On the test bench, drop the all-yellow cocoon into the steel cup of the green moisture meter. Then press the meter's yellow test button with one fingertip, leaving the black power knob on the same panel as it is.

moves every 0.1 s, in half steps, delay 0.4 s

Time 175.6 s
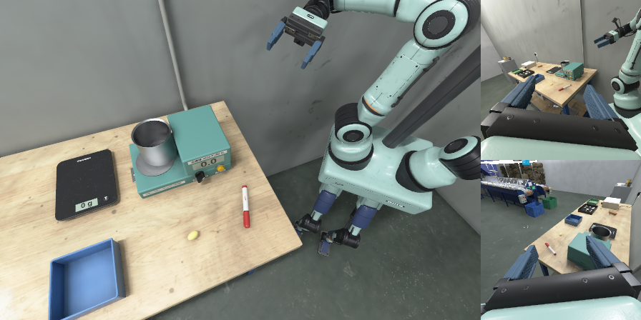C556 R533582387447529420415483550094e612553377 L628574273408507539539537584094e702559321

hold
R498500500
R490502499502500500500
R473504496504502501500
R454508492506504503500
R436510487509506505500
R417512481509508505500
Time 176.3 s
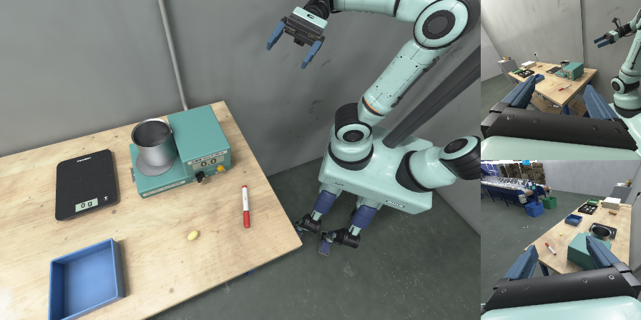C556 R533582387447529420415483550094e612553377 L628574273408507539539537584094e702559321

R399516474511508507500
R384518466511510507500
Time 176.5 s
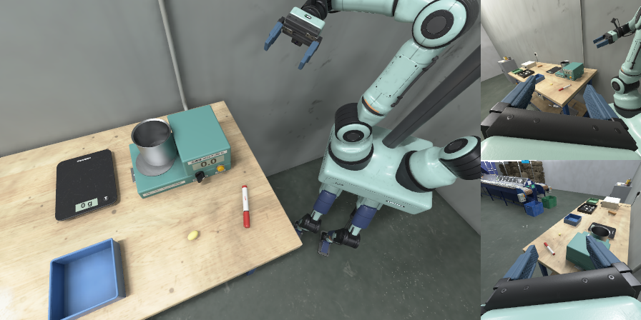C556 R529582386446530421416482550094e610553377 L628574273408507539539537584094e702559321

R373522455513510508500
R365524442511512509500
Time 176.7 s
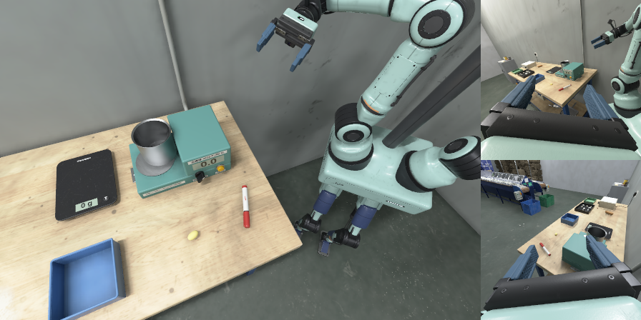C556 R524583385445532423417480551094e609553377 L628574273408507539539537584094e702559321

R359528427512514511500
R359530415508516511500
